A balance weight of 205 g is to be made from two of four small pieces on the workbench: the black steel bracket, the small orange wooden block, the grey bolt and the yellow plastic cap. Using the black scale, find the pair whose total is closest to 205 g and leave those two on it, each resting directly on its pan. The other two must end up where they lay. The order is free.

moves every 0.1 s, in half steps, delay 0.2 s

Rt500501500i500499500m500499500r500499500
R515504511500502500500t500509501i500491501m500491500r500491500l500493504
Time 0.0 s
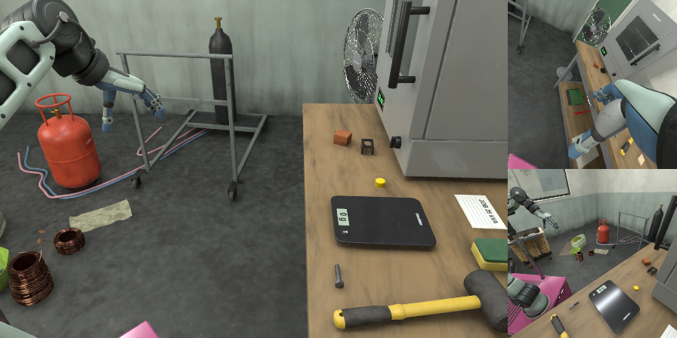C533 R438582417500600500577500564081t513490603i518589604m503590605r489590602l476588586e407573301

R542512529502506500500i500488501m500488500r500488500l500491504
R567520542502510500500t500507501i500494501m500489500r500490500l501492504
R583522549504512498500t500506500i500496500m500495500l500498501
R591524556504512498500t500505501i500498500m500501500l500498501
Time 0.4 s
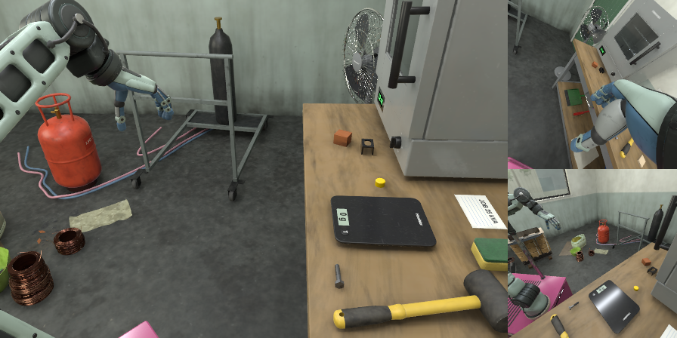C533 R446584422500600501579500561067t513498604i518578606m503578605r490579602l477580590e410571306

R588524560504514498500t500512500i500493500m500499500
R584524558504514498500t500503500i500499500
R589526556506514498500t500509500i500497500m500495500
R589524554506514498500t500495500i500502500m500499500
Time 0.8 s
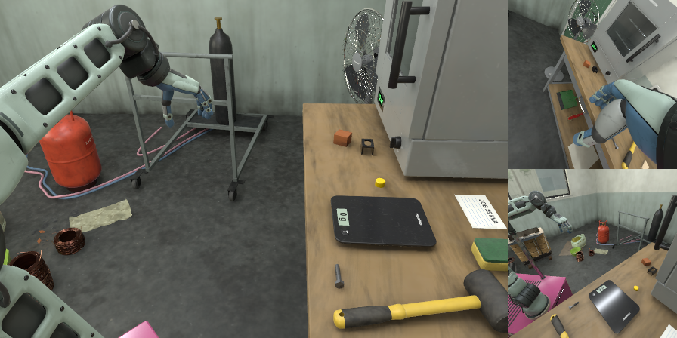C533 R463589434501600503585498553056t513507605i518574606m503577605r490577602l477578591e416567316

R589524554504516498500m500501500
R587524554504516498500
R587526552506516498500
R591526552506516498500
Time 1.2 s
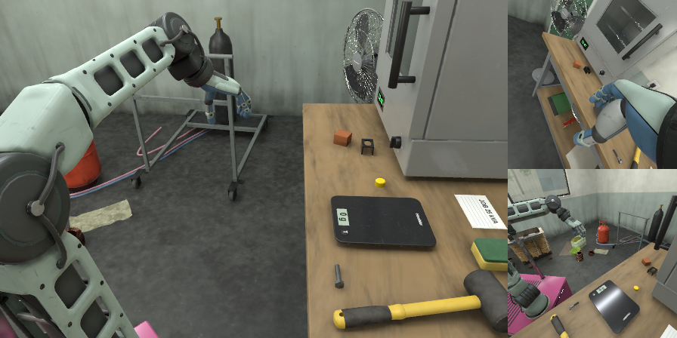C533 R483595446502600506590495543059t513504605i518575606m503576605r490577602l477578591e429563328

R589522554506516498500
R589522556506516498500
R591520556504516498500
R589522556504516498500
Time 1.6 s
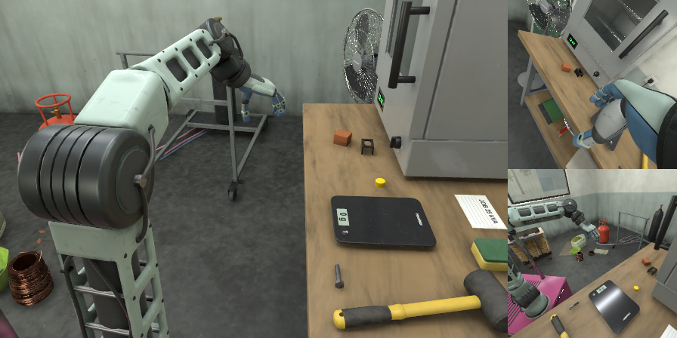C533 R503600458504599510595493532060t513503605i518575606m503576605r490577602l477578591e451561339

R587524556506518498500
R586524558506518498500
R590524558504516498500
R591524554504516498500
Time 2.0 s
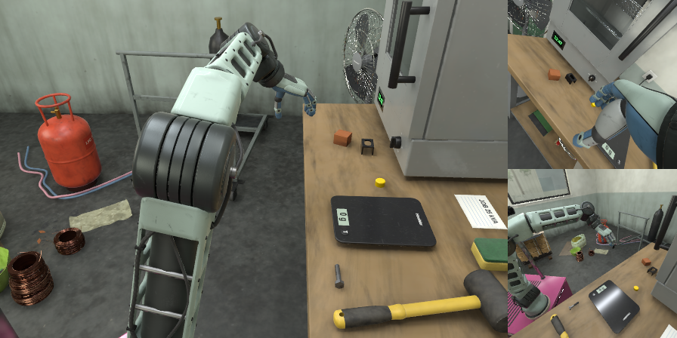C533 R525606473506599513598492517060t513503605i518576606m503576605r490577602l477578591e480568357

R591526554506516498500e568548568
R587524554506516498500e562552568
R587524556506514498500e555558574
R585524556504514498500
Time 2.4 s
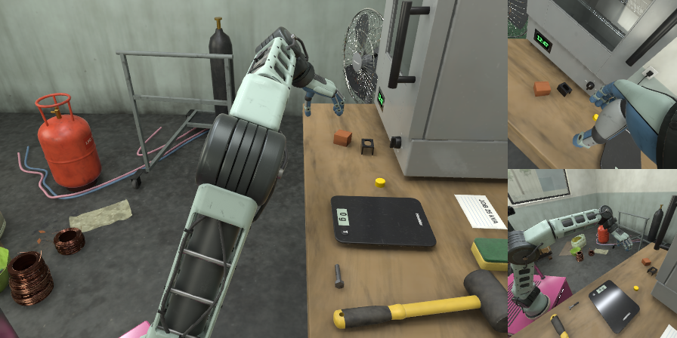C533 R543611484508599515599491507060t513503605i518576606m503576605r490577602l477578591e492576368

R583524553504514498500
R583532553504514498500
R585544554504514498500
R571554547504512498500
